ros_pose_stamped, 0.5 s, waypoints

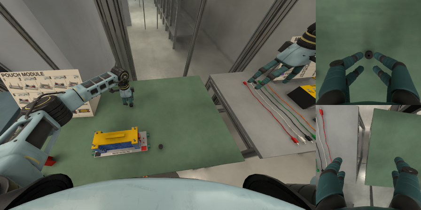R 449 -440 340, 0 0 -100, -25 97 0, 112, tips 19 -66 131, 19 66 131, -19 66 131, -19 -66 131. L 557 190 60, -1 0 -100, 99 12 -1, 22, tips 18 19 131, 19 -19 131, -19 -19 131, -19 19 131. Base. Head 0 54. Camera 127 -1 622, 58 0 -81, 0 -100 0
right_pose: {position: {x: 0.4491, y: -0.4403, z: 0.3397}, orientation: {x: -0.125, y: 0.992, z: -0.001, w: 0.000}}
right_gripper: {position: 0.1117}
right_thumb: {thumb_x: 0.0186, thumb_y: -0.0661, thumb_z: 0.1311}
right_index: {index_x: 0.0186, index_y: 0.0659, index_z: 0.1311}
right_middle: {middle_x: -0.0186, middle_y: 0.0659, middle_z: 0.1311}
right_ring: {ring_x: -0.0186, ring_y: -0.0660, ring_z: 0.1311}
left_pose: {position: {x: 0.5573, y: 0.1904, z: 0.0600}, orientation: {x: -0.664, y: -0.748, z: 0.003, w: 0.001}}
left_gripper: {position: 0.0220}
left_thumb: {thumb_x: 0.0185, thumb_y: 0.0193, thumb_z: 0.1312}
left_index: {index_x: 0.0186, index_y: -0.0188, index_z: 0.1311}
left_middle: {middle_x: -0.0186, middle_y: -0.0186, middle_z: 0.1311}
left_ring: {ring_x: -0.0186, ring_y: 0.0189, ring_z: 0.1313}
base: {forward: 0.0000, left: 0.0000, turn_left: 0.000}
head: {pan: 0.002, tilt: 0.950}

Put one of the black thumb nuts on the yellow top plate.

right_pose: {position: {x: 0.4491, y: -0.4404, z: 0.3397}, orientation: {x: -0.125, y: 0.992, z: -0.001, w: 0.001}}
right_thumb: {thumb_x: 0.0186, thumb_y: -0.0658, thumb_z: 0.1312}
right_index: {index_x: 0.0186, index_y: 0.0657, index_z: 0.1312}
right_middle: {middle_x: -0.0186, middle_y: 0.0657, middle_z: 0.1312}
right_ring: {ring_x: -0.0186, ring_y: -0.0657, ring_z: 0.1312}
left_pose: {position: {x: 0.5600, y: 0.1891, z: 0.0156}, orientation: {x: -0.664, y: -0.748, z: 0.000, w: -0.001}}
left_gripper: {position: 0.0223}
left_thumb: {thumb_x: 0.0185, thumb_y: 0.0195, thumb_z: 0.1313}
left_index: {index_x: 0.0186, index_y: -0.0191, index_z: 0.1312}
left_middle: {middle_x: -0.0186, middle_y: -0.0189, middle_z: 0.1312}
left_ring: {ring_x: -0.0186, ring_y: 0.0195, ring_z: 0.1311}
base: {forward: 0.0001, left: 0.0000, turn_left: 0.000}
